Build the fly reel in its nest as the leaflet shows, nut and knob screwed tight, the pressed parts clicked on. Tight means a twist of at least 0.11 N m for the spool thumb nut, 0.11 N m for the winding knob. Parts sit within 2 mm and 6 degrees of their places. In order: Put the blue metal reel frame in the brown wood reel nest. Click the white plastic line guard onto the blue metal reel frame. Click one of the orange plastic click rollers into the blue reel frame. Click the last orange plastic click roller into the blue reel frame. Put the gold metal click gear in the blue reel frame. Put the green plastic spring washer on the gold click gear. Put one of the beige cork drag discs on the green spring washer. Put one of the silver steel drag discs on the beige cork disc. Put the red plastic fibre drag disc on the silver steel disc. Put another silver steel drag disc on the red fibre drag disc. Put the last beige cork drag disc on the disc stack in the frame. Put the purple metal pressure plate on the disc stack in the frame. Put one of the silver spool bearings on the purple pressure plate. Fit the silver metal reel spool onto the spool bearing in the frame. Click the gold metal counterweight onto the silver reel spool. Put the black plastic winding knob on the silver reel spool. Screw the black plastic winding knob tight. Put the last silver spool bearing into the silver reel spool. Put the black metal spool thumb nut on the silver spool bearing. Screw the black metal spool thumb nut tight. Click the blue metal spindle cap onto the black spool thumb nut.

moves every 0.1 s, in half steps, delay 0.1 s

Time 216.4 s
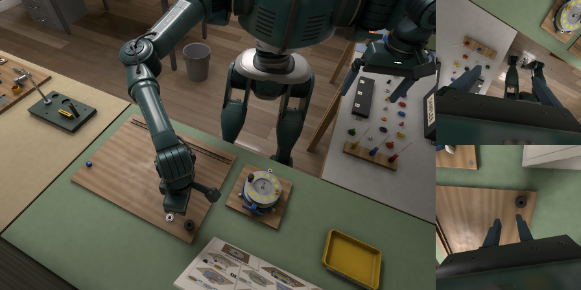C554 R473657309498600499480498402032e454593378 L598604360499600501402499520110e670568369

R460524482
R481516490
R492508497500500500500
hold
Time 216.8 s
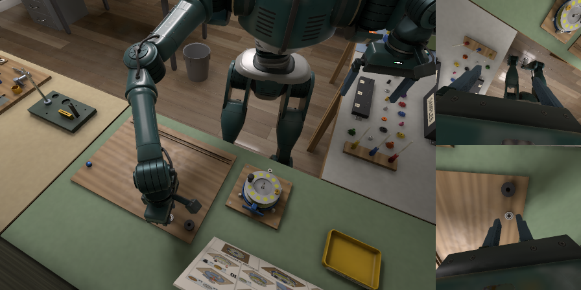C554 R467661306498600499480499402032e456594377 L598604360499600501402499520110e670568369

R503500500
hold
R500508500
R499526498
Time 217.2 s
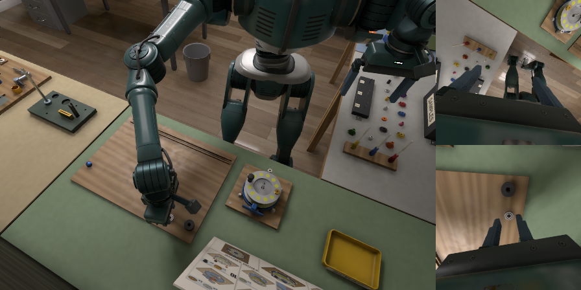C554 R467662306498600499480498402032e456594377 L598604360499600501402499520110e670568369

R499536498
R500534500
R500522500
R500510500
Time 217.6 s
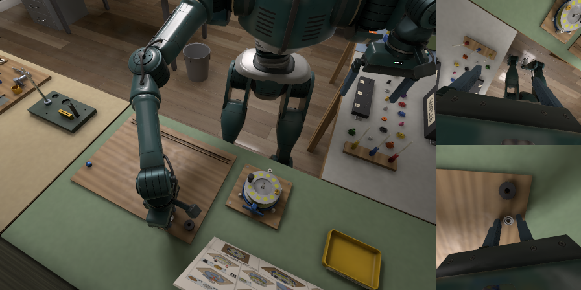C554 R467668306498600499480499402032e459597376 L598604360499600501402499520110e670568369

hold
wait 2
R500500500500500500477
hold
hold
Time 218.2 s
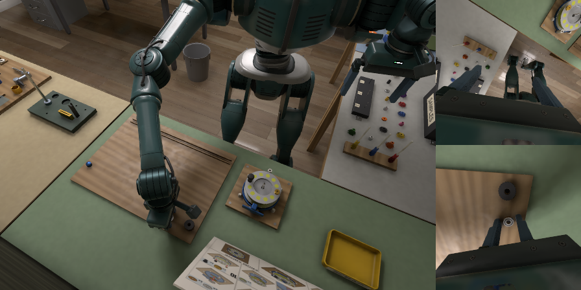C554 R467669306498600499481498402027e459597376 L598604360499600501402499520110e670568369

hold
hold
hold
R508488503
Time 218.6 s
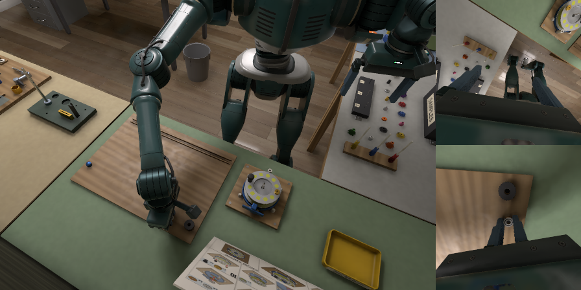C554 R467669306498600499481498402020e459597376 L598604360499600501402499520110e670568369

R522468507
R547454515
R578452523
R600456530
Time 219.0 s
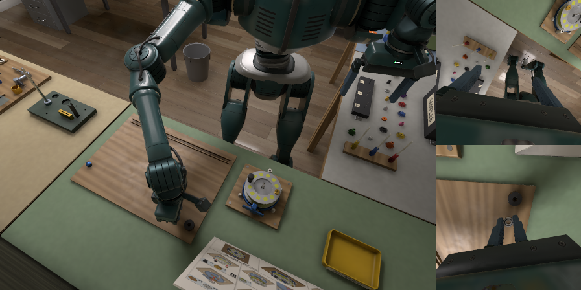C554 R477660309498600498481498402020e456594377 L598604360499600501402499520110e670568369

R615460535
R619462537
R619464534
R619464534
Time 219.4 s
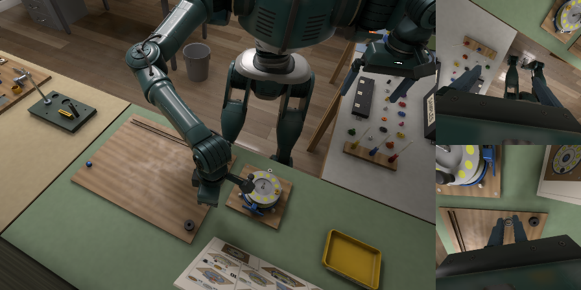C554 R502652317497600498481498402020e460592374 L598604360499600501402499520110e670568369

R618466535
R607476532
R599490528
R578506523
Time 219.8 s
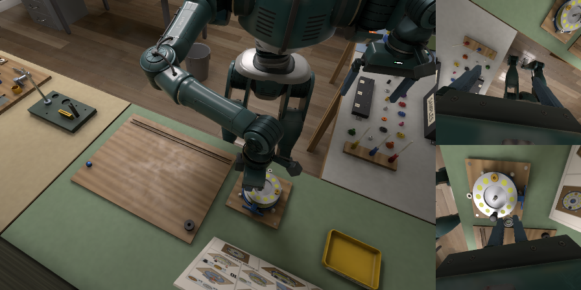C554 R526647324498600499480498402020e471591369 L598604360500600501402499520110e670568369

R547518515
R519520507
R507510502499498498500
hold
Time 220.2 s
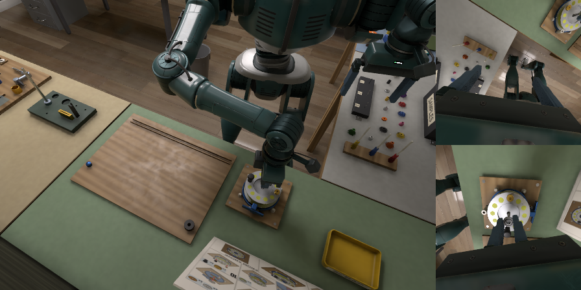C554 R533650326498600499481498402020e475593368 L598604360499600501402499520110e670568369

R499500498
hold
R500502500
R503504500
R504508499
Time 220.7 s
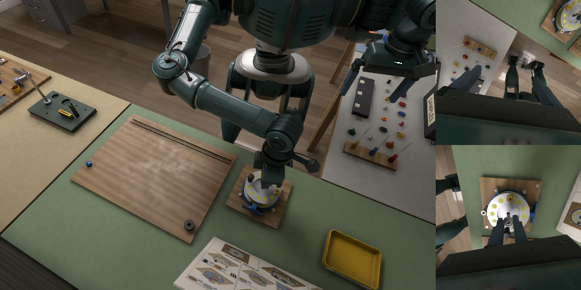C554 R533650326498600498481498402020e475593368 L598604360499600501402499520110e670568369

R503514497
R502522499
R501532502
R501534502
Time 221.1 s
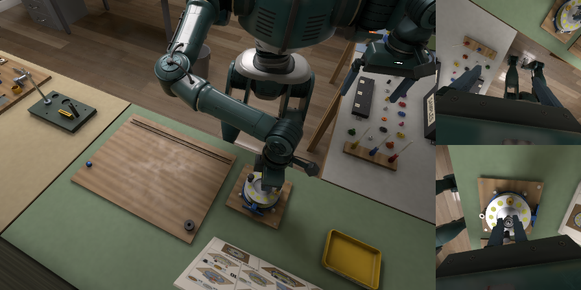C554 R533655326498600498481498402020e476596368 L598604360499600501402499520110e670568369

R500526500
R500518500500500500500
R502514499
hold
